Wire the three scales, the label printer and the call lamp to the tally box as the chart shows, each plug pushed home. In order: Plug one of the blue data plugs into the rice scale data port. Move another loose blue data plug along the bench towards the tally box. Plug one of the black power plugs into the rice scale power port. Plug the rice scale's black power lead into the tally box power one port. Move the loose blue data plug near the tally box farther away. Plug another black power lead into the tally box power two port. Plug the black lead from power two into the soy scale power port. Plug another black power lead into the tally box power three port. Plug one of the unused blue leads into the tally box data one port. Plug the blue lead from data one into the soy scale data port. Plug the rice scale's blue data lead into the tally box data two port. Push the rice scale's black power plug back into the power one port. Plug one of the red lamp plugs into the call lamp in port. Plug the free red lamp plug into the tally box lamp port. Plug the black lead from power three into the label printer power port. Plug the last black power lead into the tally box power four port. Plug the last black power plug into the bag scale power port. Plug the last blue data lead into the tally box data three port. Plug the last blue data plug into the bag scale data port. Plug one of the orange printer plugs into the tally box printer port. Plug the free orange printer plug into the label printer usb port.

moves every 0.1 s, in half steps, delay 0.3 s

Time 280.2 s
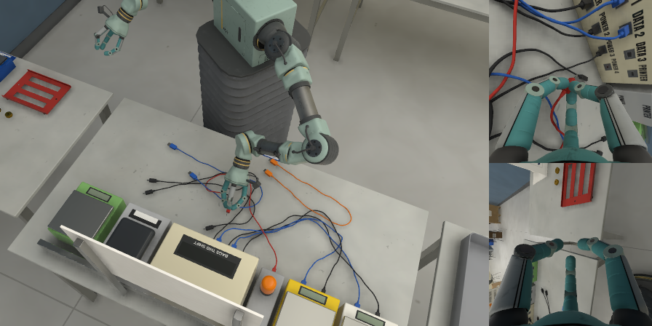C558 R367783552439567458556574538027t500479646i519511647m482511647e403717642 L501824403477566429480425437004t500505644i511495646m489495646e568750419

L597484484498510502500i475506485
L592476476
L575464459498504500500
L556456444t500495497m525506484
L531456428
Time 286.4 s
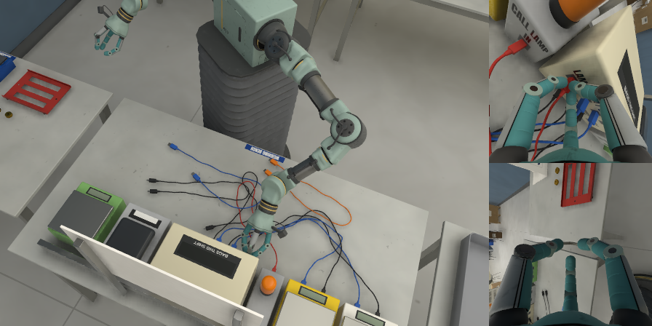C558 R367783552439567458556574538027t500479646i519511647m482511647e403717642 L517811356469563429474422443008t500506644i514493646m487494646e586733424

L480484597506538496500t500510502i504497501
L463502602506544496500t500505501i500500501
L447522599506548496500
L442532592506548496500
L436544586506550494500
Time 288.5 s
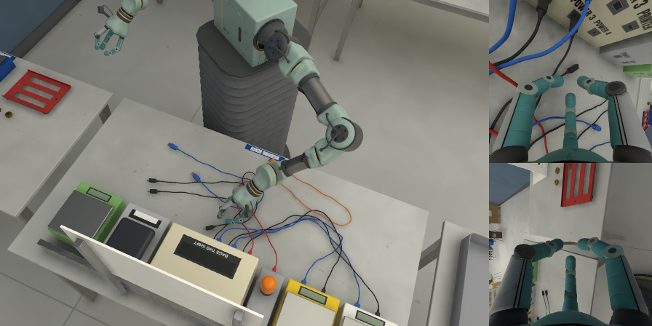C558 R367783552439567458556574538027t500479646i519511647m482511647e403717642 L494825393438571467437430467027t500521646i518489647m481489647e584738423

L467544488
L478538495
L490524499500500500500
Li500499500
Li500497501
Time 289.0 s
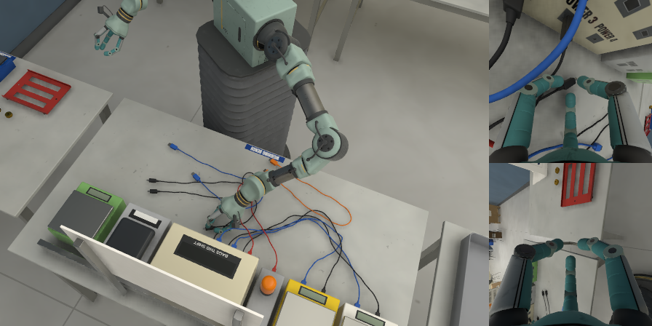C558 R367783552439567458556574538027t500479646i519511647m482511647e403717642 L484833387437571468437430467026t500521646i518490647m481489647e575746420

Lt500496501i496499501m504500501
hold
L500506502t500495500i495499501m504500501
Lt500494499i495499500m505500500
Lt500494499i495499500m505500500
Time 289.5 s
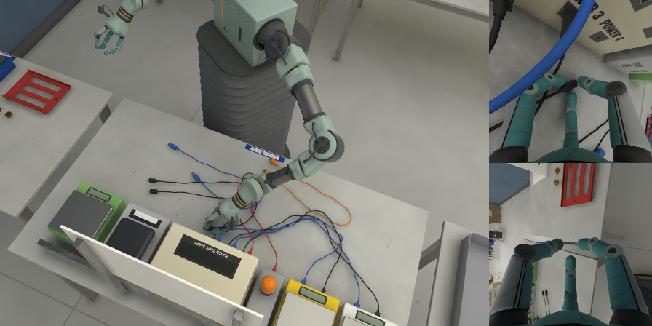C558 R367783553439567458556574537027t500479646i519511647m482511647e403717642 L483835387437571468437429467023t500520646i518493646m483493646e573749420

Lt500495500i499497500m500497500
Lt500496500
Lt500498499i495499499m505500499
Lt500492495i487504494m513505494
Lt500487492i479509489m520509489
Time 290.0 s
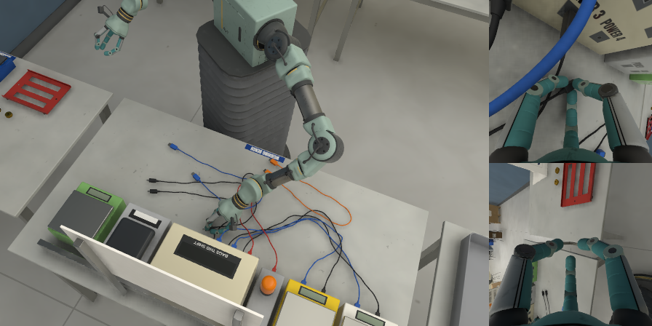C558 R367783552439567458556574538027t500479646i519511647m482511647e403717642 L483835387437571468437429467011t500512646i514496646m487495646e573749420

L502496502t500485491i477510486m522510486
L504486502
L506470500
L510452497i479508487
L512442495
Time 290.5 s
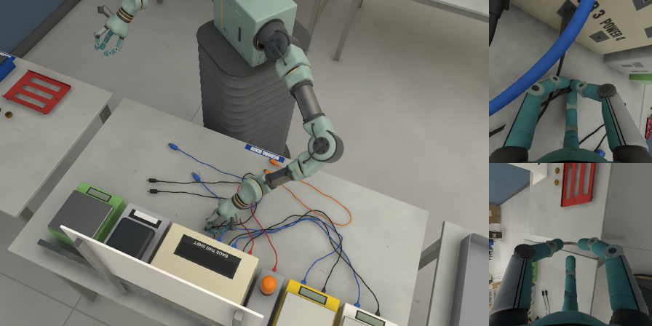C558 R367783552439567458556574538027t500479646i519511647m482511647e403717642 L483835387437571468437429467006t500508644i512497645m488496646e573749420

L516444493
L515456493
L510472495
hold
hold
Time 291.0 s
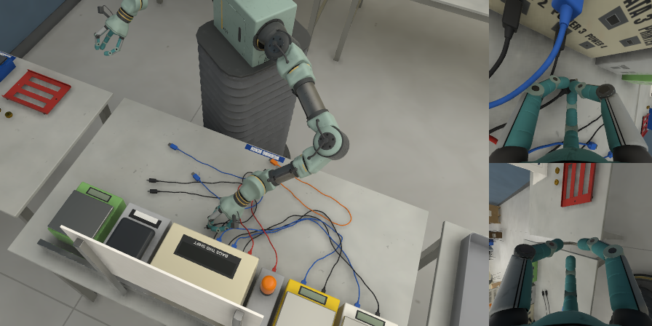C558 R367783552439567458556574538027t500479646i519511647m482511647e403717642 L485827386438571468437430467004t500506643i512497645m488496646e576743420

hold
hold
L493486512500492500500
L483476521498482502500
L468468534498470502500
L455466543498462504500
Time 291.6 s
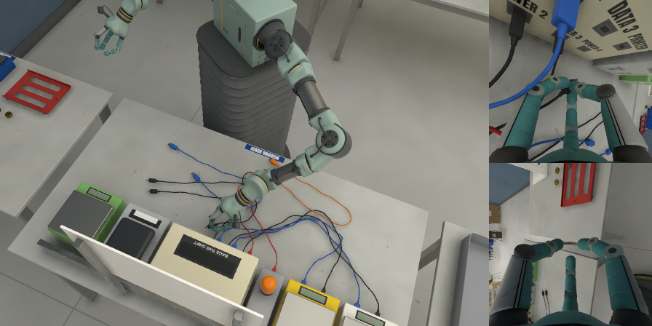C558 R367783552439567458556574538027t500479646i519511647m482511647e403717642 L485825385437571468437430467004t500506643i512497645m488496646e577741420

L445470548496456504500
L436478552496454504500
L433488550496454504500
L431494548496454504500
L429500543494454504500
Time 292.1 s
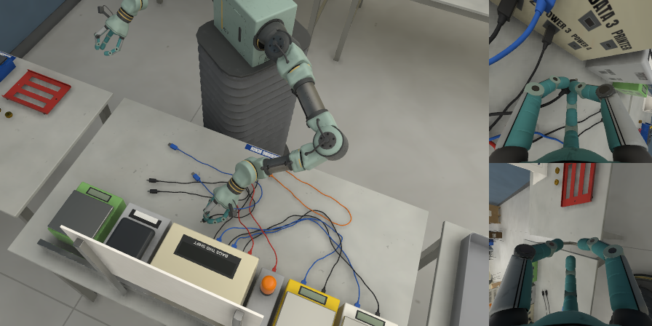C558 R367783552439567458556574538027t500479646i519511647m482511647e403717642 L479820390444570456445429457004t500505643i512497645m488496646e574744420

L427504537494454502500
L424510531494454502500
L422514523494454502500t500492495
L421520511494454502500
L424524501494454502500
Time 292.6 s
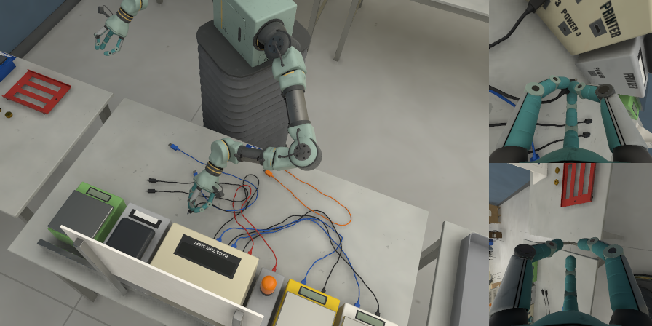C558 R367783552439567458556574538027t500479646i519511647m482511647e403717642 L466819399459568439462426444003t500505643i512497645m488496646e556758418

L433526484494460502500i478507487
L444524470494470502500e404528528
L460518461496482500500i478506487
L472510464m522510486
L486504475
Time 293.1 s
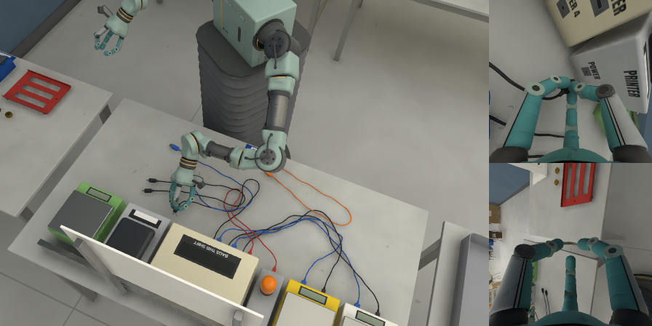C558 R367783552439567458556574538027t500479646i519511647m482511647e403717642 L451824400479565427482424438003t500504642i512498645m489496646e530773424

hold
Lt500493496
L502498498
Li477505487
hold
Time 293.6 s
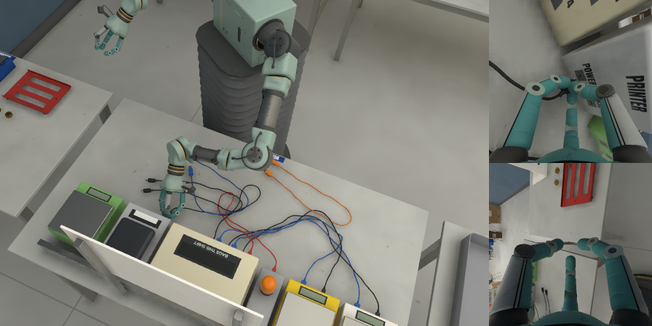C558 R367783552439567458556574538027t500479646i519511647m482511647e403717643 L445827394485564424486423438003t500504642i512498645m489496646e522773426

Lt500491495i475506485m524511484
L502498498494500504500t500489494i472508482m527512481
L502500498488504505500t500489493i472508481m527512480
L500500496488504505500
L500500494m528513480
L499498490
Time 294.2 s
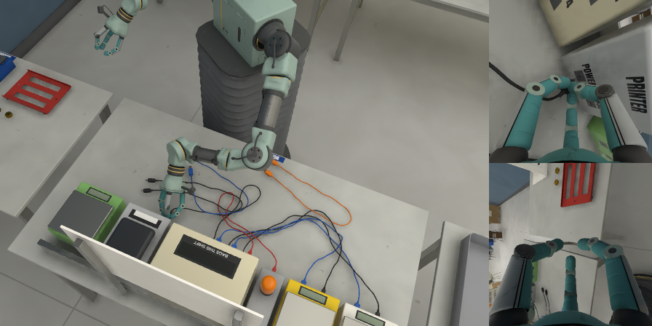C558 R367783552439567458556574537027t500479646i519511647m482511647e403717643 L445827394485563424487422438002t500504642i512498645m489496646e522773426

L499498490498500500500i471508481
L497496490
L497496492
L497496490
L497496490
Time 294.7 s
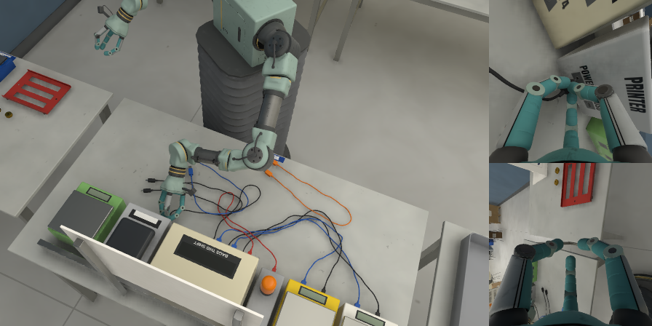C558 R367783552439567458556574538027t500479646i519511647m482511647e403717643 L444827392482559421487419443002t500503642i512498645m489497645e522774426

L499496488t500490494i471507480m528512479
L499498486
L497496484
L497496482
L497496482
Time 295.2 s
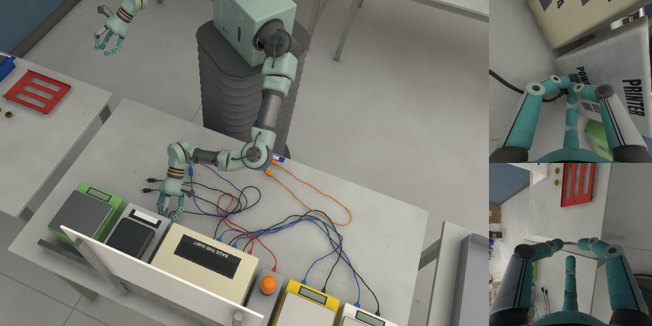C558 R367783553439567458556574537027t500479646i519511647m482511647e403717643 L443827390482558421487419443001t500503642i512498645m489496645e522774426

L499498480t500492495i470507480m527512480
hold
hold
L503498492
L504498498
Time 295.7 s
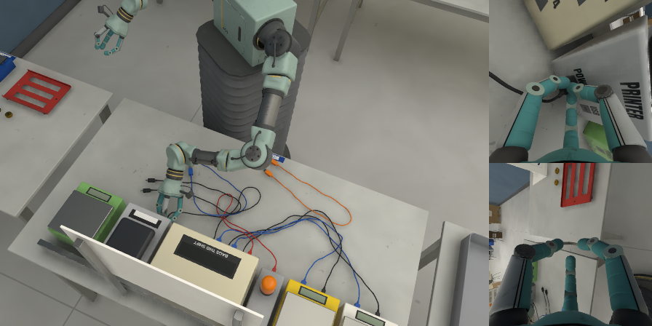C558 R367783553439567458556574537027t500479646i519511647m482511647e403717642 L443826389482559421487419443001t500502641i512497645m489496645e521773426

L506498500
L506498502
L506498502t500493496i470506480m528511480
L506498502
hold
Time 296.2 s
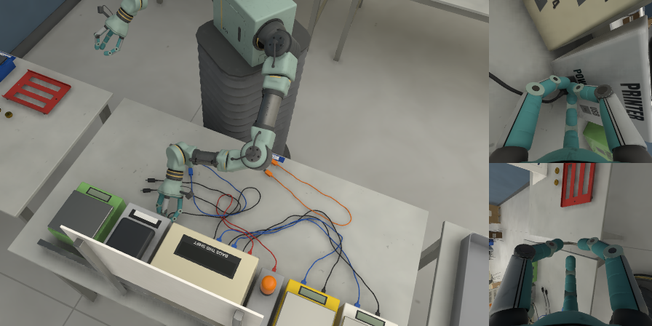C558 R367783552439567458556574538027t500479646i519511647m482511647e403717642 L443827389482559421487419443001t500502642i512497645m489496645e521773426

hold
Lt500496498i483505490m517506490
L506498504t500500499i498500499m502501499
L506498506t500501500i501499500m499499500
L505494512t500502500i502498500m498499500
L507484522t500503500i502498500m498498500
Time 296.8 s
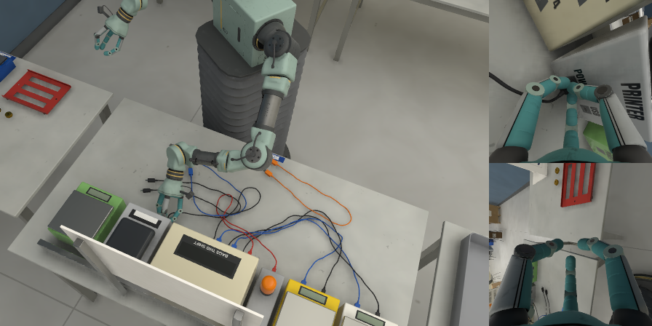C558 R367783552439567458556574538027t500479646i519511647m482511647e403717643 L443827389482558421487419443002t500502642i512497645m489496645e521773425

L508474533500504500500t500510501i505495500m495496500
L509468539502516500500t500513503i506493500m495495500
L511468539504530498500t500512504i504494501
L514468537504540498500t500508503i501497501m499497501
L516470535504546498500
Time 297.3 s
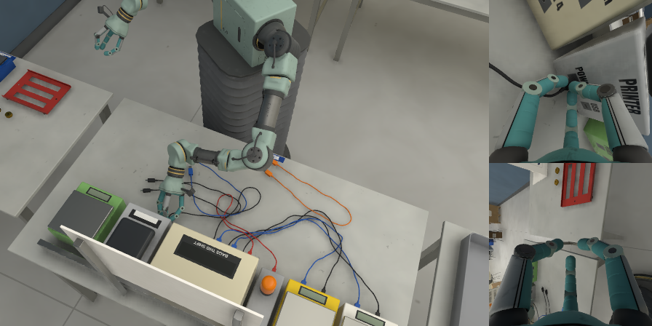C558 R367783552439567458556574538027t500479646i519511647m482511647e403717643 L444825392482558421487419443010t500507642i515495646m485494646e522774426

L514472537506546498500
L511474539506548496500t500501500
L509474543506548496500t500501500
L507478545504548496500
L505484544504548496500
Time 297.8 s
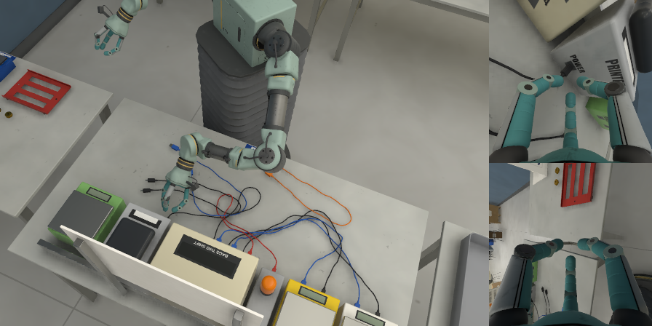C558 R367783552439567458556574538027t500479646i519511647m482511647e403717643 L445820399464561429472421446026t500520646i519490646m482490647e533768421

L501486544504546496500
L499492544504546496500
L497494544504546496500
L495500544504548496500
L495504542504548496500
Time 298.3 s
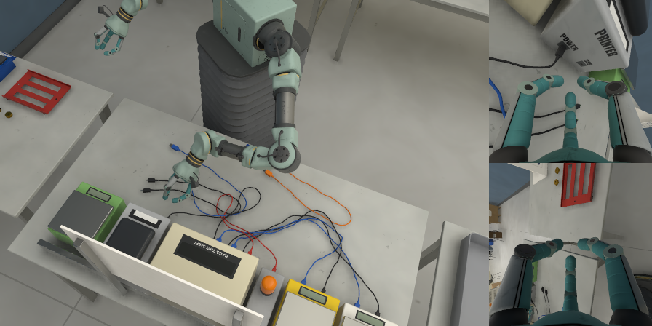C558 R367783552439567458556574538027t500479646i519511647m482511647e403717643 L446816408445564446454423456026t500521646i518490646m482490647e543760417

L491512540502548496500
L490518535502546494500
L484524531502546494500
L484528527502546494500
L485530521502544494500
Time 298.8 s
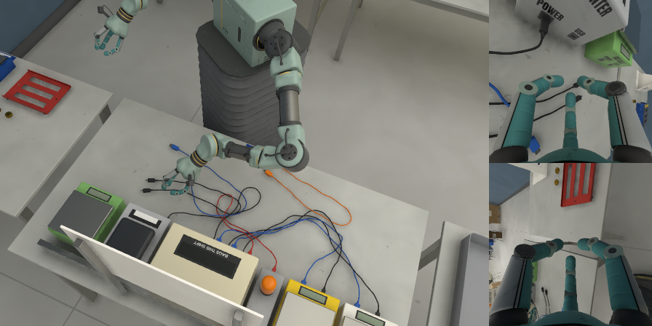C558 R367783552439567458556574538027t500479646i519511647m482511647e403717643 L444817417433567467439426471026t500521646i518490646m482490647e548755416

L489528515500540496500
L491518507500528498500
hold
L500502502
hold
